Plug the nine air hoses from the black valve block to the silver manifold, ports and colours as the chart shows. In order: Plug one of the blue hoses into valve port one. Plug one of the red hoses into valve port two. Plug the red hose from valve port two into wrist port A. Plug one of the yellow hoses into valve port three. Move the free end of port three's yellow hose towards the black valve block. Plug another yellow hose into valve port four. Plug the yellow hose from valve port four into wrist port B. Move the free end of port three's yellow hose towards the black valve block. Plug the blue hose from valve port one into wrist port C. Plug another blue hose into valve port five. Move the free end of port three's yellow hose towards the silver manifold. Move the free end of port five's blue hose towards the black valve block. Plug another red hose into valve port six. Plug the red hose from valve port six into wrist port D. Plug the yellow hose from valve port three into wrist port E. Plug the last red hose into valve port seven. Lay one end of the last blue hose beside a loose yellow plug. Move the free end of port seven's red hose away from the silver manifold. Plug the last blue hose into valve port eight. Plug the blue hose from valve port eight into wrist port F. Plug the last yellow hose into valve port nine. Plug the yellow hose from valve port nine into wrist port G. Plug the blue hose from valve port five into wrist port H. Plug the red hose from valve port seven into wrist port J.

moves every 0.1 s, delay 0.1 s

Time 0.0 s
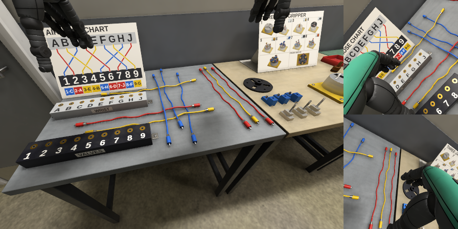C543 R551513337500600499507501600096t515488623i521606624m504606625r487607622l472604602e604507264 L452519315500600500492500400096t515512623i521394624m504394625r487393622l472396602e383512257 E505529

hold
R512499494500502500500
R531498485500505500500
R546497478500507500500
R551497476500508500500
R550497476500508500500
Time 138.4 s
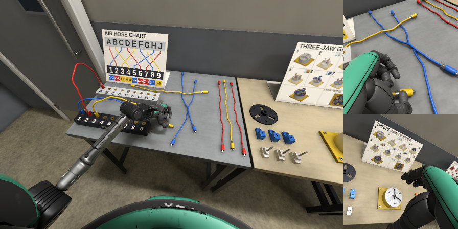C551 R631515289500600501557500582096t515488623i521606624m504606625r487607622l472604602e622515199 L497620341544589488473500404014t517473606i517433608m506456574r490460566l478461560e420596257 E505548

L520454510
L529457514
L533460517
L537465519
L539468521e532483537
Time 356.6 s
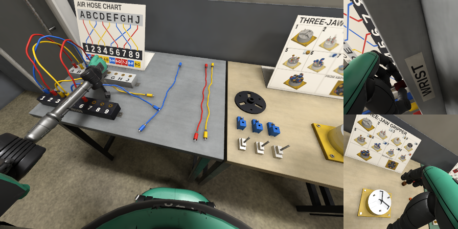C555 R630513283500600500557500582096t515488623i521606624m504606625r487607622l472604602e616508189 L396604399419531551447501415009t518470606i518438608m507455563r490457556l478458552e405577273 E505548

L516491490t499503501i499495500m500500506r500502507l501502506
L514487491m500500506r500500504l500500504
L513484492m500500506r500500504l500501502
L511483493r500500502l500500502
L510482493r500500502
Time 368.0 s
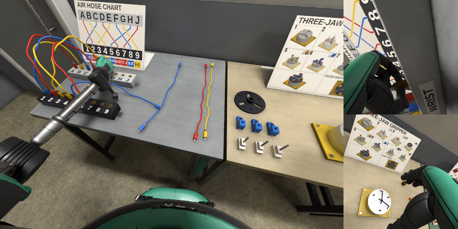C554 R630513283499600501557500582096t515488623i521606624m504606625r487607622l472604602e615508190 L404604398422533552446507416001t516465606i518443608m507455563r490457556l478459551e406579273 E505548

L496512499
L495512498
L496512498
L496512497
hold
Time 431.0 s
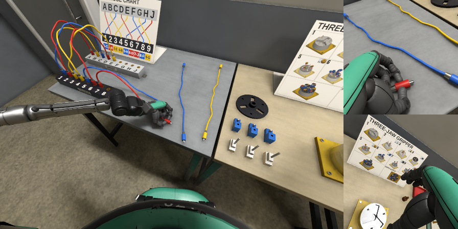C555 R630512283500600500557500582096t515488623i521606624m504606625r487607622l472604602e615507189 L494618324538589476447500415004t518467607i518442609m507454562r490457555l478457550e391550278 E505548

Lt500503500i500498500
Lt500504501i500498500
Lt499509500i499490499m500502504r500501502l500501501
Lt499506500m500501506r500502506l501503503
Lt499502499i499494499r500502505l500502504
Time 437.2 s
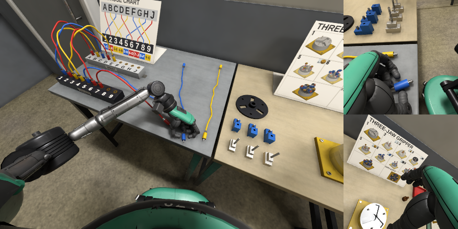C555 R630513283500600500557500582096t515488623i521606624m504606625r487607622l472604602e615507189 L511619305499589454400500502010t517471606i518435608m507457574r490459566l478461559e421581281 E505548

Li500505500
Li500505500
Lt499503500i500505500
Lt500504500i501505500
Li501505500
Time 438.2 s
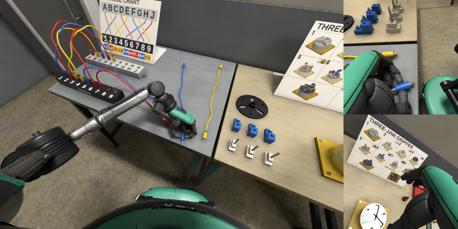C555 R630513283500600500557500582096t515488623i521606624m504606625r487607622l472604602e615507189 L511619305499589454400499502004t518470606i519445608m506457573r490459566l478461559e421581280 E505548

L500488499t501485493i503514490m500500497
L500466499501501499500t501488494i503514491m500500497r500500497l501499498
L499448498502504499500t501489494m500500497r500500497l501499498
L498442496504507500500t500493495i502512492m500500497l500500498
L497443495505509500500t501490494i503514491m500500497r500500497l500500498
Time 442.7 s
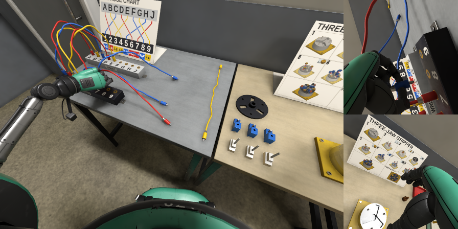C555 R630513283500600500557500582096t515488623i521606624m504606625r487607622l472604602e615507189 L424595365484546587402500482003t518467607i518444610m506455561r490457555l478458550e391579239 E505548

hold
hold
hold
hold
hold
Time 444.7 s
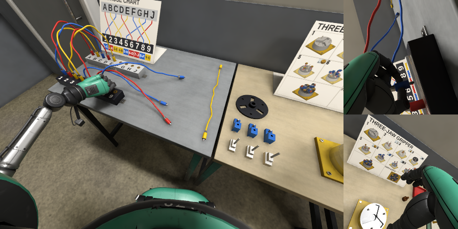C555 R630513283500600500557500582096t515488623i521606624m504606625r487607622l472604602e615507189 L425601365486541590402506482003t517467607i518444610m506454562r490457556l478458551e395583237 E505548

hold
L500500500
hold
hold
hold
hold
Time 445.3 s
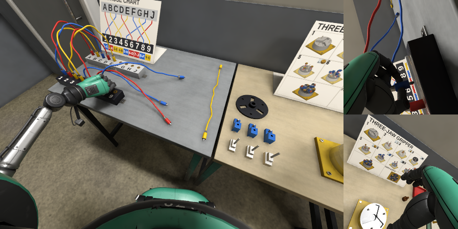C555 R630513283500600500557500582096t515488623i521606624m504606625r487607622l472604602e615507189 L425601365486541590402506482003t517467607i518444610m506454562r490457556l478458551e395583237 E505548

hold
hold
hold
hold
hold
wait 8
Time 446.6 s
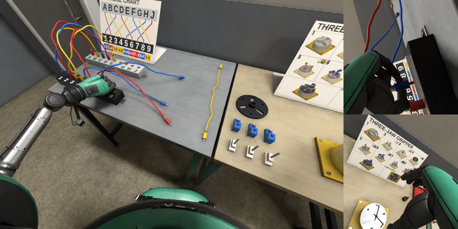C555 R630513283500600500557500582096t515488623i521606624m504606625r487607622l472604602e615507189 L425601365486541590402506482003t517467607i518444610m506454562r490457556l478458551e395583237 E505548

hold
hold
hold
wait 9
L500501500498500498500
L500502500496500497500
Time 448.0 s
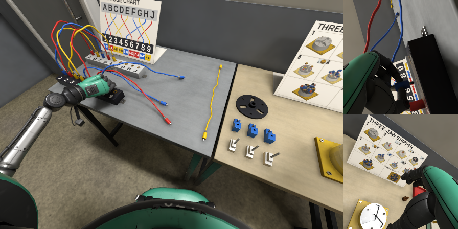C555 R630513283500600500557500582096t515488623i521606624m504606625r487607622l472604602e615507189 L425601365486541590402506482003t517467607i518444610m506454562r490457556l478458551e395583237 E505548

L499504500
L499505500
L500506500
L501505500
Lt502487492i504518488
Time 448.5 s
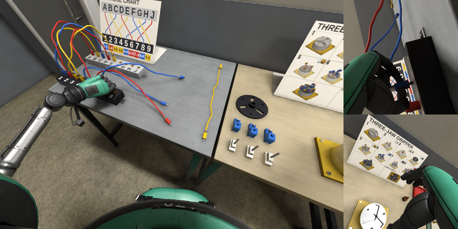C554 R630513283500600500557500582096t515488623i521606624m504606625r487607622l472604602e615507189 L425603365487544589402508482003t516467607i518444610m506454562r490457556l478458551e395583238 E505548

Lt503484491i505520486
Lt503482489i505522484
Lt504480487i506523482
Lt504478485i506525480
Lt504477485
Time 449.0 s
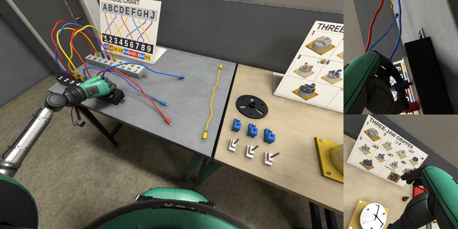C555 R630513283500600500557500582096t515488623i521606624m504606625r487607622l472604602e615507189 L425603365487544589402508482002t516467607i518444610m506454562r490457556l478458551e395583238 E505548

L500504500
L499507500
L499509501
L498511501
L497511501
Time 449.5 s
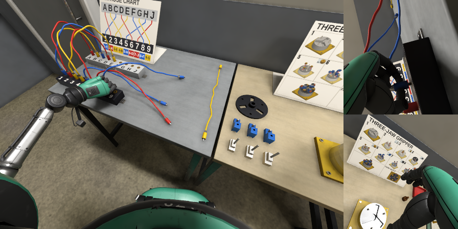C554 R630513283500600500557500582096t515488623i521606624m504606625r487607622l472604602e615507189 L425604366488544589402508482002t515466607i518444609m506454562r490457556l478458551e396584238 E505548

L497512501
L496512501
L496512501
L495512501
L495512500
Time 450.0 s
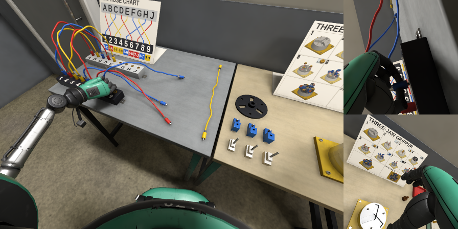C554 R630513283499600501557500582096t515488623i521606624m504606625r487607622l472604602e615507190 L424605366488543589402509482001t514466606i518444609m506454562r490457556l478458551e396584238 E505548

L496510500499500500500
L496509500
hold
hold
L499504500
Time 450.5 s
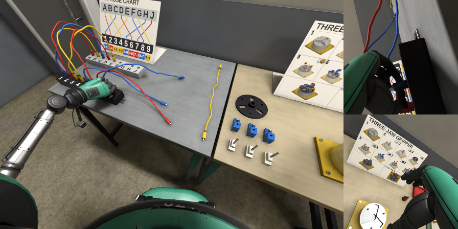C554 R630513283499600501557500582096t515488623i521606624m504606625r487607622l472604602e615507190 L424606366488544589402509482002t515466606i518443609m506454562r490457556l478458551e396585238 E505548

L501500500
L501498501
L500497500
L500497500
hold
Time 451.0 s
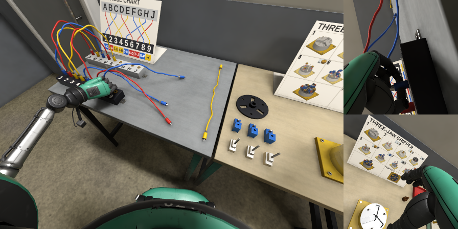C555 R630513283500600500557500582096t515488623i521606624m504606625r487607622l472604602e616507189 L425605365488545589402508482002t516466607i519444609m506454562r490457556l478458551e396584237 E505548

hold
hold
L500499500t502487493i503514492
L500500500t499500500i500501500
L500501500t500501500i500499500
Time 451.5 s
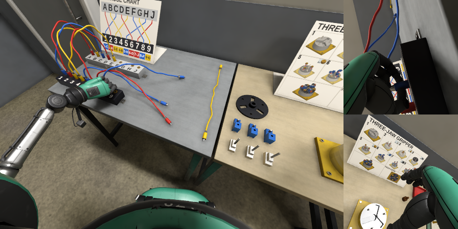C555 R630513283500600500557500582096t515488623i521606624m504606625r487607622l472604602e616507189 L425605365488544589402508482004t516467608i518443610m506454562r490457556l478458551e396584237 E505548

Lt500502500
Lt500502499i500499499
L501500499t500503499i500498499
L502498492t500508499i499490498m500501504r500502503l501502502
L503495485t501510500i499489498m500501506r500501503l500501502
L503491482t501504499i499493499r500502507l500501504
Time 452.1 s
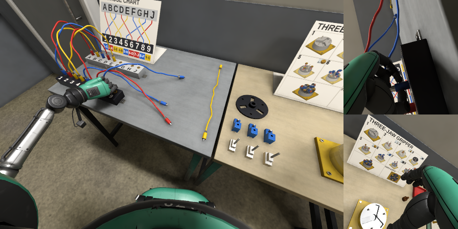C555 R630513283500600500557500582096t515488623i521606624m504606625r487607622l472604602e615507189 L425605363488544589402508482013t516474607i518436608m506455564r490458558l478459552e395583234 E505548

L503488483t501498500i500499500m500500506l500501503
L502485485m500500505r500500504l501502504
L502483487t500497500m500501505r500500502l501502503
L502482487m500501503r500500502l501501503
L504482487498500500500
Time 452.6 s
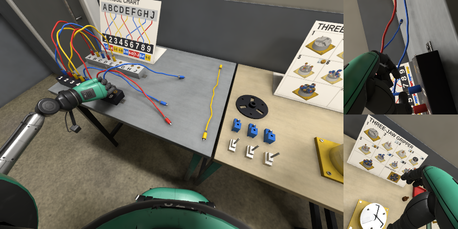C555 R630513283500600500557500582096t515488623i521606624m504606625r487607622l472604602e615507189 L427597356488544589402508482014t517474607i517433608m506456573r490459564l478461557e392580228 E505548

L516478487490499499500m500500501
L530474487480498497500r500501501l500500501
L538470487475495496500e490490534
L540470486474492495500e495492543
L542471489474489494500l500499501e500492553
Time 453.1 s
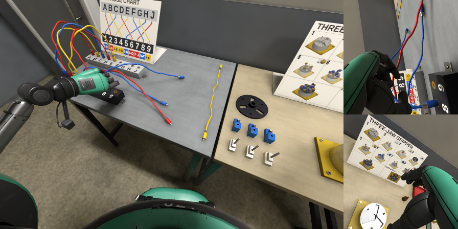C555 R630513283500600500557500582096t515488623i521606624m504606625r487607622l472604602e615507189 L441585347486570570404506474013t517473606i517433608m506457574r490460566l479462559e388575239 E505548

L544474494475488493500e509494562
L546482504477486492500e523501566
L549489513479484491500e537507566
L549495521481482490500e547507561
L548498524482481490500
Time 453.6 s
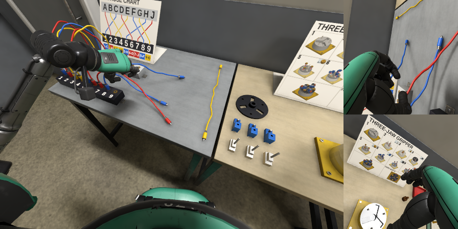C555 R630513283500600500557500582096t515488623i521606624m504606625r487607622l472604602e616507189 L461578348483591537413504451013t517473606i517433608m506457574r490460566l478461560e401576270 E505548

L546500525485480490500
L545500525487479490500
L544501525489477489500
L543502524491476489500
L541504524493475490500
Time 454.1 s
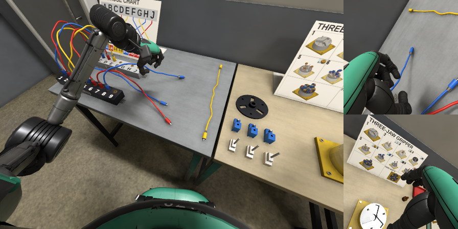C555 R630513283500600500557500582096t515488623i521606624m504606625r487607622l472604602e615507189 L486579361493600506441501419013t517473606i517433608m506457574r490460566l478461560e425575288 E505548

L539505524495474490500
L536510524496474491500
L532516525498474491500e527493509
L526524525499473493500e517490509
L520528524500472494500e516492507
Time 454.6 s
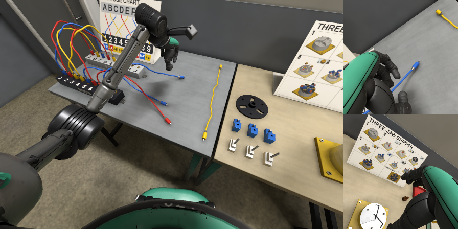C555 R630513283500600500557500582096t515488623i521606624m504606625r487607622l472604602e615507189 L503584371505600499478500403013t517473606i517433608m506457574r490460566l478461560e441571295 E505548

L516532523500472495500e523497502
L514532522501473495500
L513532521501479497500
L511531519501485498500
L507522513
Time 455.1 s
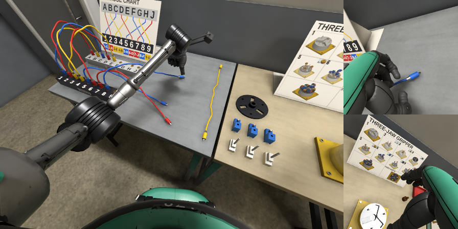C555 R630513283500600500557500582096t515488623i521606624m504606625r487607622l472604602e615507189 L511599382511599502520500402013t517473606i517433608m506457574r490460566l478461560e455569296 E505548

hold
hold
L499502500500500500500
L499501500
hold
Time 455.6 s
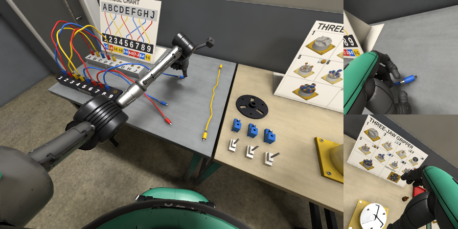C555 R630513283500600500557500582096t515488623i521606624m504606625r487607622l472604602e616507189 L513603385512599503524500403013t517473606i517433608m506457574r490460566l478461560e457568296 E505548

L499506505500499499500
L497519514500497498500e505492504
L496527520500496498500e506487507
L497528517501496498500e506487506
L498524511e505491504
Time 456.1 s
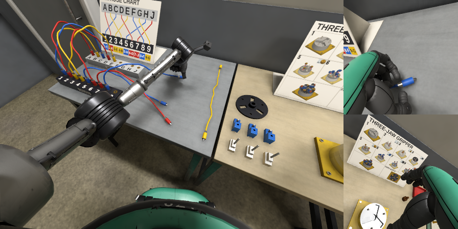C555 R630513283500600500557500582096t515488623i521606624m504606625r487607622l472604602e616507189 L511610390513599503528499404013t517473606i517433608m506457574r490460566l478461560e459564298 E505548

L499518505e503495501
L499513501e502499501
L500506500
L500502500500499500500
hold
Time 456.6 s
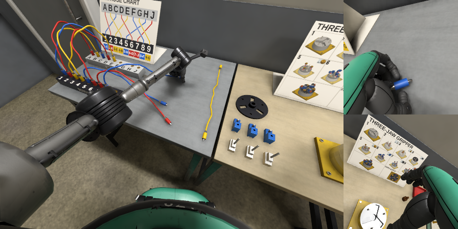C555 R630513283500600500557500582096t515488623i521606624m504606625r487607622l472604602e615507189 L511618392514599504529500404013t517473606i517433608m506457574r490460566l478461560e460563298 E505548

hold
hold
Lt501498500i500502500
Lt500495500i500505500
hold
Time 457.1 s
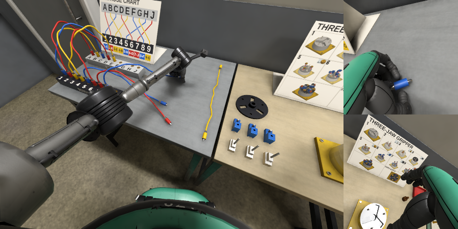C555 R630513283500600500557500582096t515488623i521606624m504606625r487607622l472604602e615507189 L511618392514599504530500405009t517471607i518436608m506457574r490460566l478461560e460563298 E505548

Lt500496500i500505500
Li501505500
Li501505500
Lt500498500i500505500
Lt500499499i500503499
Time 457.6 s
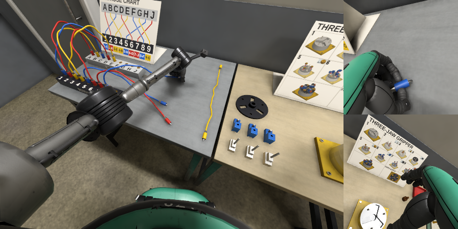C555 R630513283500600500557500582096t515488623i521606624m504606625r487607622l472604602e615507189 L511618392514599504530500405004t517468607i518441608m506457574r490460566l478461560e460563298 E505548

Lt501490494i502510493m500500498r500499498l501500498
Lt503482489i504517488m500500497r500500497
L499498500t503478486i505521485m500500497l501500497
L500486500t503479488i505520487m500500497r500500497e493495504
L500474500t502483491i504517490m500500497r500500497l501500497e489491507
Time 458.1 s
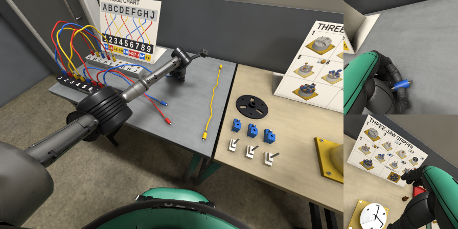C555 R630513283500600500557500582096t515488623i521606624m504606625r487607622l472604602e615507189 L511614392514599504530500405002t517466606i518442608m506456570r490460562l479461557e459562298 E505548

L500476500t502487493i503513492m500500497r500500497e492492506
Lt501490494i502511493m500500497r500500497l500500498
Lm500500497r500500497l500500498
Lm500500497l500500498
Lm500500497r500499498l500499498
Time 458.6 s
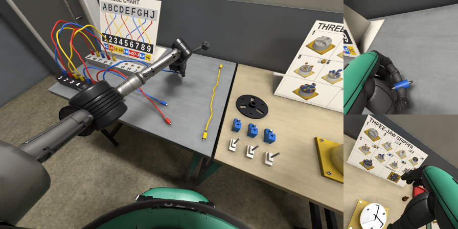C555 R630513283500600500557500582096t515488623i521606624m504606625r487607622l472604602e615507189 L511610392514599504530500405002t517466606i518442608m507456565r491460558l479460553e457560300 E505548

L498484499500508501500
L494453496499524505500
L485433490500534508500t502489494i503512493m500499499r499499499l500499499
L475436482500533510500t502486493i503514491
L464453479500527511500t502484491i503516489m500499499r499499499l500499499e453490502
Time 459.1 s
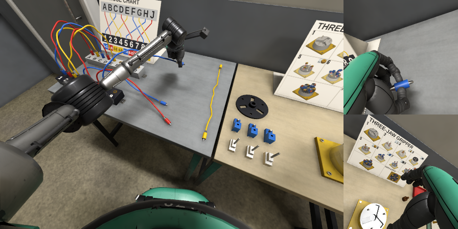C555 R630513283500600500557500582096t515488623i521606624m504606625r487607622l472604602e615507189 L506590388505600501493501400002t518466606i523442609m507456563r490459557l478459552e444557302 E505548

L455465483501522513500t502482489i500518487r500499499e453490499
L448475491503520514500t503480487i503520485r500498499e456490496
L444484501504519515500t504478485i505521484
L443490511506518517500
L443496518507516518500t503479487i505520485
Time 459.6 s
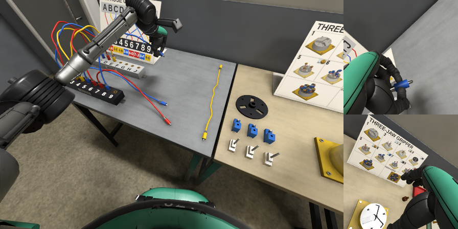C554 R630513283500600500557500582096t515488623i521606624m504606625r487607622l472604602e616507189 L477578387479597511456501410002t517466606i518442608m506455563r490457556l478458551e423553300 E505548

L445498521509514518500t503483490i504517488m500500499l500500499
L445499523511512519500t503481488i504519486
L446501523513511520500t503479486i505521484
L447502524514510520500t503478485
L449504524515509520500
